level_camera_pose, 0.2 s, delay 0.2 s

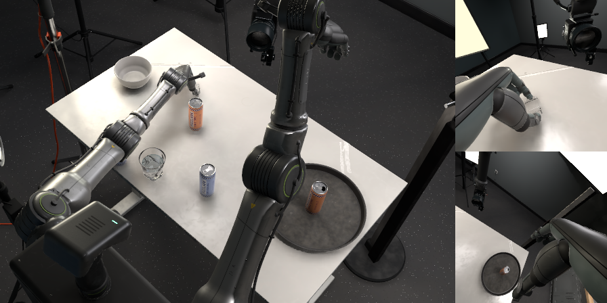R 236 839 904, 0 100 0, 67 0 74, 114, tips 18 -13 147, 25 124 148, 5 125 149, -15 125 145, -33 123 122. L -51 1509 1462, 36 92 17, 24 8 -97, 18, tips 18 -31 148, 18 -81 149, 8 -52 81, -12 -48 72, -25 -48 65. Camera 1534, 4 80 60, 100 -5 0
R559710476500600500567500574114t500500500i500500500m500500500r500500500l500500500 L487877616536592517524508403018t500500500i500500500m500500500r500500500l500500500

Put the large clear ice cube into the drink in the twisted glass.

L487874615536592516523508403003t500494499i500506499m500500499r500499498l500499499
